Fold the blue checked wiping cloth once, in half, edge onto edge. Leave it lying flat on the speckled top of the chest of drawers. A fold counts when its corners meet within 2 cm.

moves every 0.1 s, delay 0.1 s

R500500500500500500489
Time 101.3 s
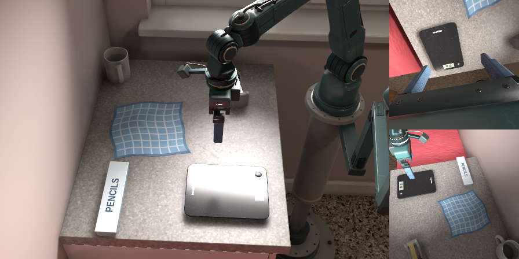C548 R512704444500600500505500600110

R492503504500505500500
R479508511500512500478
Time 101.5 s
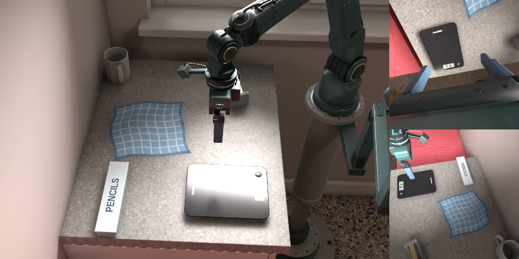C548 R512704444500600500505500600110

R466513518500519500500
R458515521500523500477
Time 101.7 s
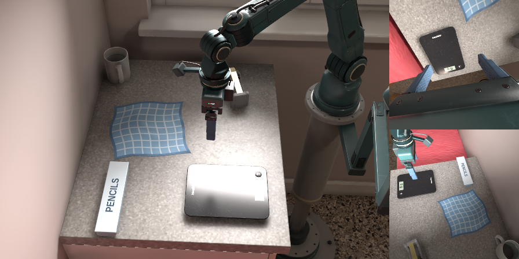C548 R507706446500600500515500599089

R453517523500526500500
R451518524500528500489
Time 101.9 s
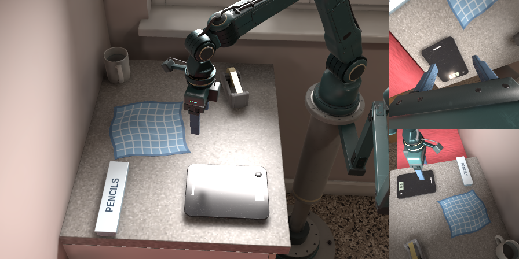C548 R496710452500600500535500594077

R450519525500528500500
R450520526500528501491
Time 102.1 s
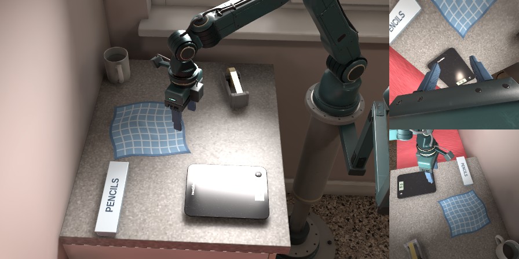C548 R489713455501600500548500588066

R452520525500527501500
R456520523500525501493
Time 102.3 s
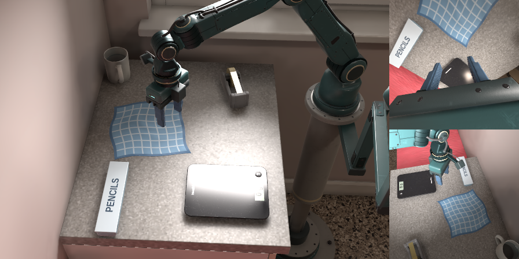C548 R477718461500600500567500574057

R457521521500524500500
R457522521500524500494
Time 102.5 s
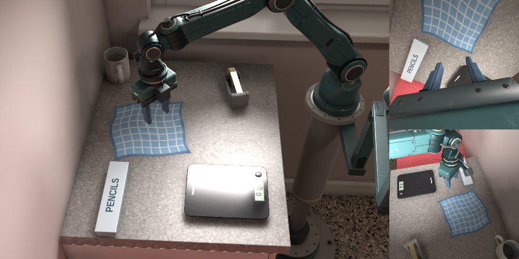C548 R469722466500600500578500562050

R457524521501524500500
R458524521501524501493
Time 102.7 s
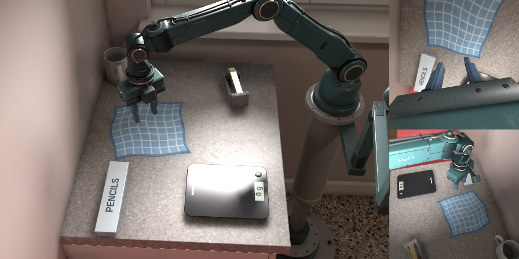C548 R461726470501600500587499549044

R460525520500523501500
R463522519500521501493
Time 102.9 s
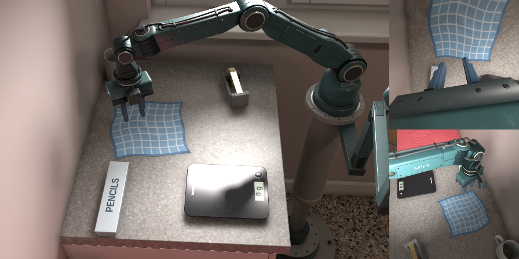C548 R454730473501600500593499537037

R466521517500519500500
R470518514500516500500
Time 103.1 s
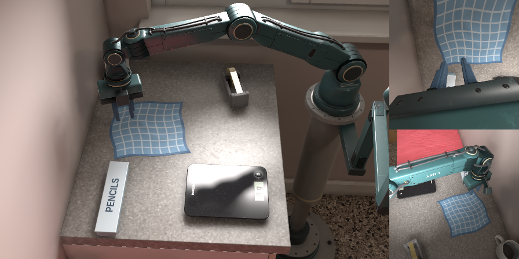C548 R446735477500600500598500521030

R479513511500511500500
R490506505500506501500
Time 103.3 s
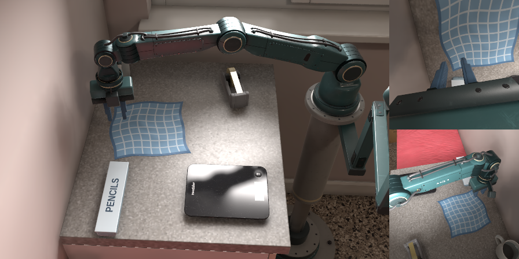C548 R441738479501600500599499512030

hold
hold
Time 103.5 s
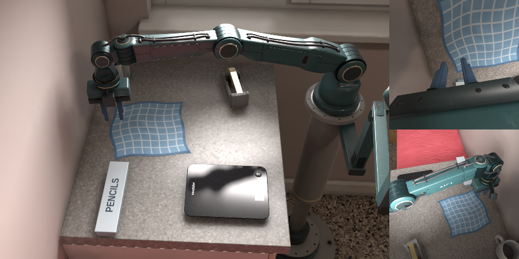C548 R441738480500600500599500510030

hold
R496516499
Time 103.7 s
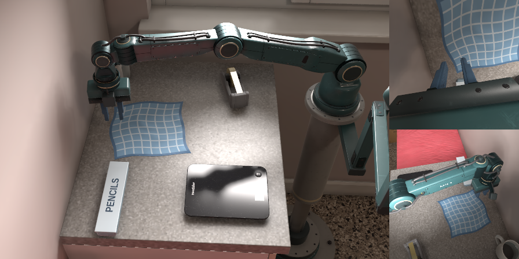C548 R441738480500600500599500510030

R492533499
R491545499
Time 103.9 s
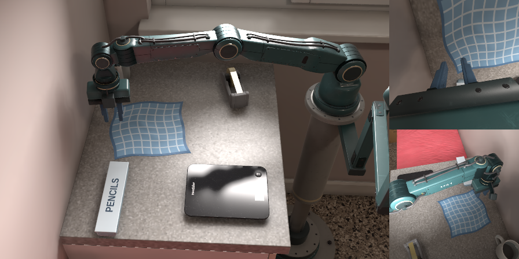C548 R439744480500600500599500510030

R491541500
R494532500
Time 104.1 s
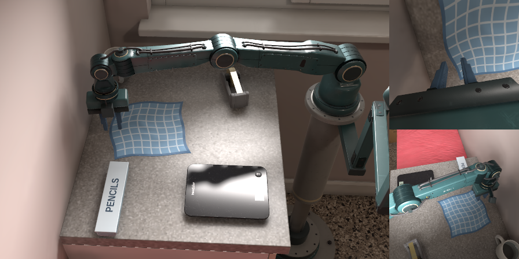C548 R438750479500600500599500510030

R497523500
R499514500
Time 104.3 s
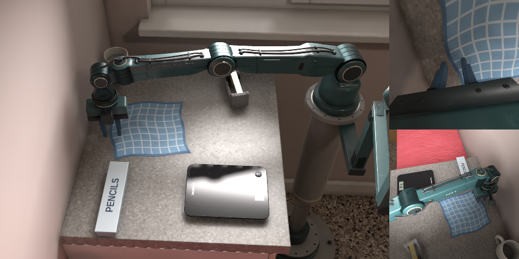C548 R437757479500600500599500510030

R500511500
R500506500
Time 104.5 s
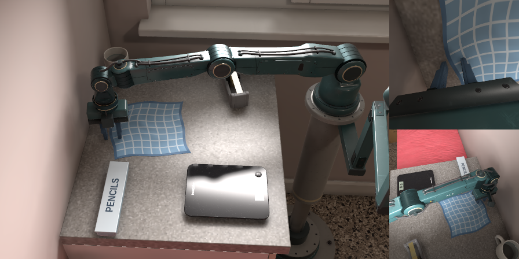C548 R437759479500600500599500510030

hold
hold
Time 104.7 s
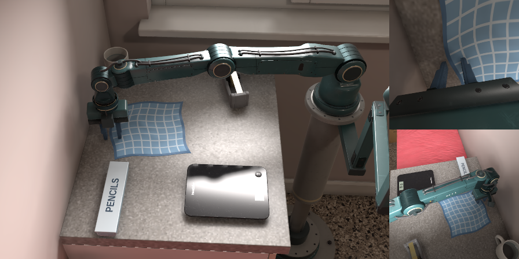C548 R437759479500600500599500510030

R501505500500500500493
R501505500500500500485
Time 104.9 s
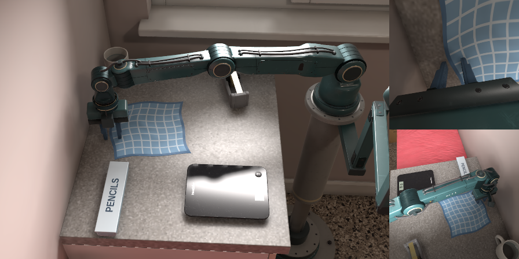C548 R437759479500600500599500510030

R502504500
R503504500500500500479
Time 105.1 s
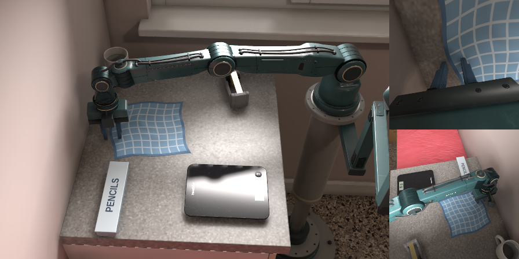C548 R437759479500600500599500510016

hold
R503503500500500499495
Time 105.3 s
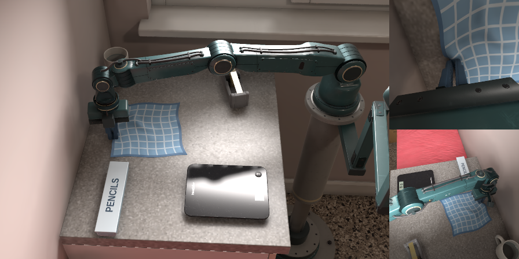C548 R437759479499600500599501510007

hold
R502503501
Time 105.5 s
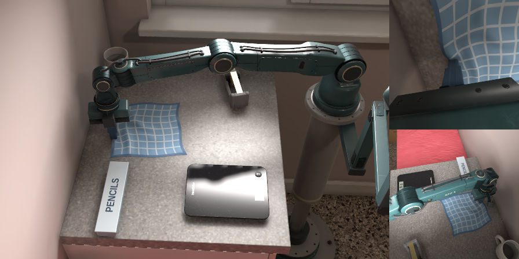C548 R438759479500600500599500510000

hold
hold
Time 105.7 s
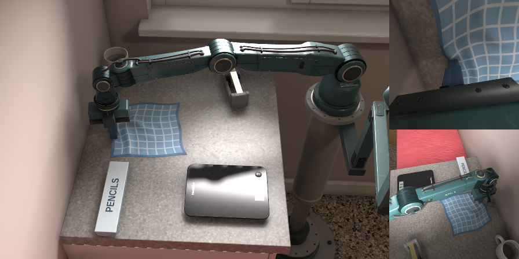C548 R438759479500600500599500510000

hold
R502497500500500500510
R502492500500500500520
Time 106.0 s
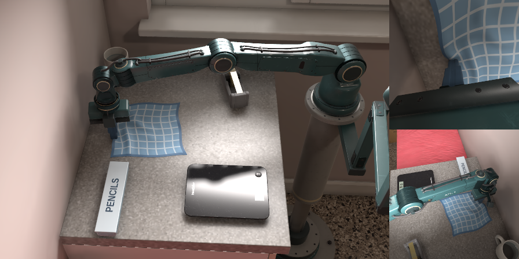C548 R438759480500600500599500510000

R502485500
R502483500500500500526
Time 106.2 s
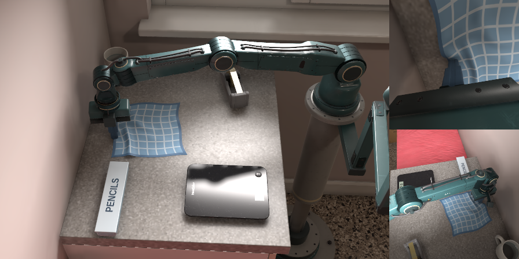C548 R438757480500600500599500510004

R502483500
R501486500
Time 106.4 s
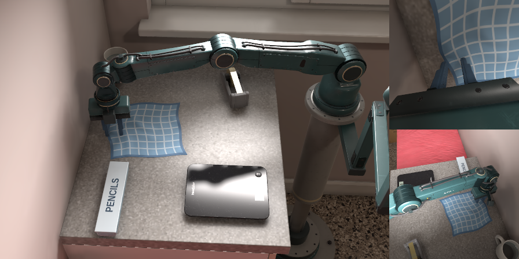C548 R439753480500600500599500510030

R501491500
hold
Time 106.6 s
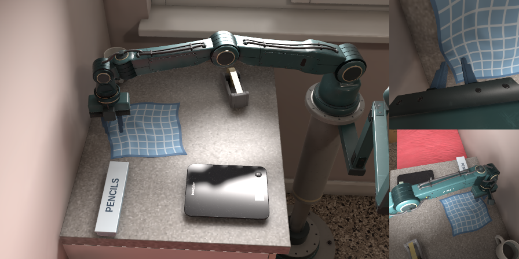C548 R439751480500600500599500510030

R500499500
hold
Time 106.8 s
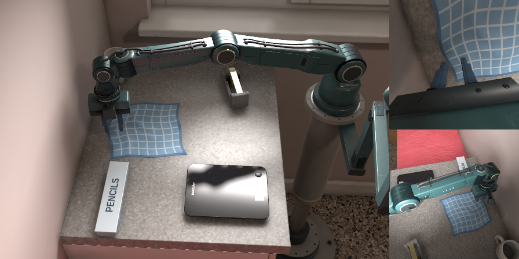C548 R439750480500600500599500510030

hold
hold
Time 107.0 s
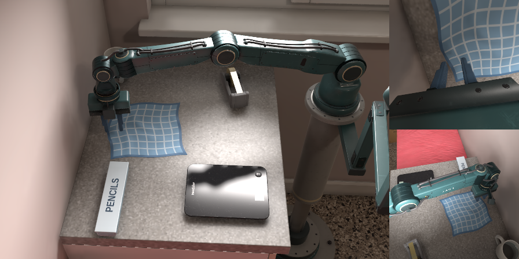C548 R439750480500600500599500510030

R508501502
R516503505
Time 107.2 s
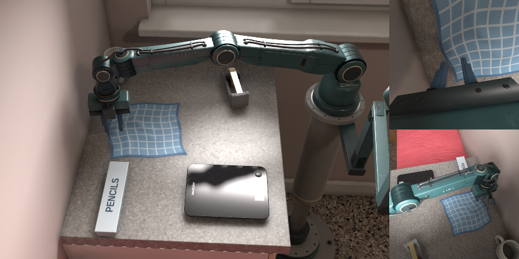C548 R439750480500600500599500510030

R521502507500501500500
R523503507
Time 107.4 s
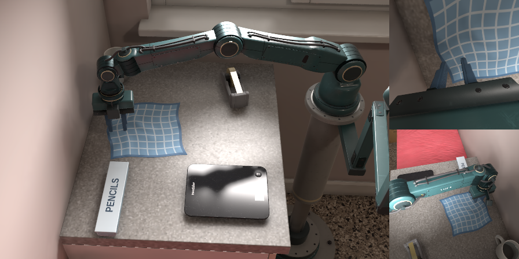C548 R443751481500600500599500510030

R529503508
R535505510
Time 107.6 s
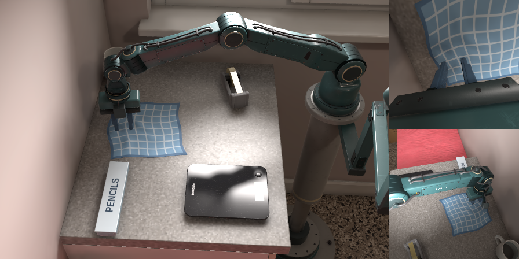C548 R447751482500600500600500510030

R535506510500501500500
R530507509
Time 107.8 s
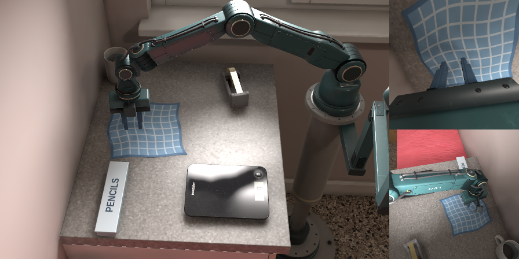C548 R456753485499600500600501509030

R522509506
R511511503
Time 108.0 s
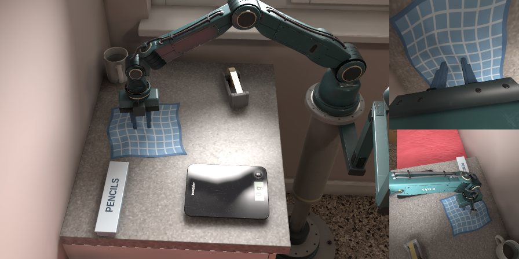C548 R460754486499600500600501509030

R503512501
R500513500
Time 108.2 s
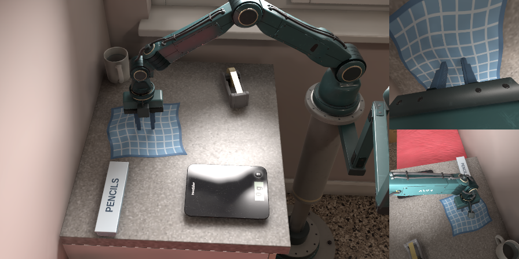C548 R461757486499600500600501509030

R500510500
hold
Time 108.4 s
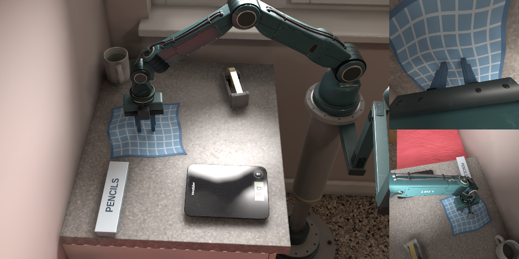C548 R461759486500600500600500509030

hold
R502502500
R504502500
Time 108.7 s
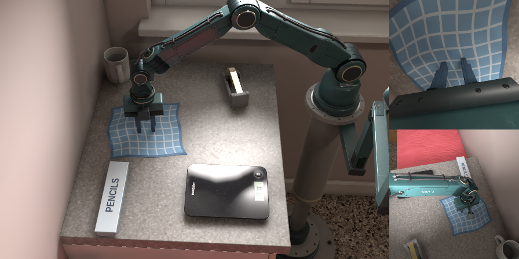C548 R461759486500600500600500509030

R510502501
R516502501
